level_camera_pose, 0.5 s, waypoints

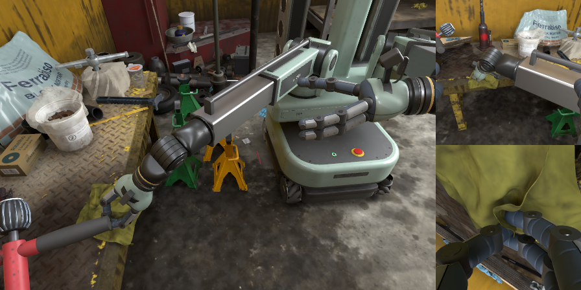R -288 551 336, -69 68 -24, 70 55 -46, 0, tips 0 -3 146, 12 5 148, -12 -1 146. L 147 265 388, -96 18 20, 20 0 98, 126, tips 0 75 145, 12 -74 147, -12 -74 147. Camera 1024, -3 68 73, 100 4 0
R428638334431568476570555454000t500500500i500500500m500500500 L537566347404518520520500598126t500500500i500500500m500500500

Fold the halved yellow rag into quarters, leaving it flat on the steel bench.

R424638335431568477570555454001t500514493i500487494m500492496
